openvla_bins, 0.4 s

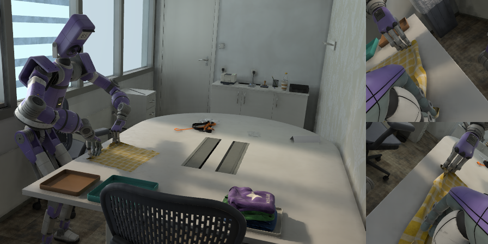R -519 186 2112, -6 96 26, 29 -23 93, 23, tips 15 28 124, 21 66 126, 4 66 125, -13 67 121. L -439 124 2389, -6 97 25, 25 -23 94, 0, tips 14 -43 124, 21 -51 126, 4 -50 126, -12 -47 122. Base. Camera 782, 6 -96 -26

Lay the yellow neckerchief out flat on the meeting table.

128 133 130 128 128 128 64 128 128 128 128 128 128 128 128 128 128 128 128 128 128 128 128 128 128 0 128 128 128 128 128 128 128 128 128 128 128 128 128 128 128
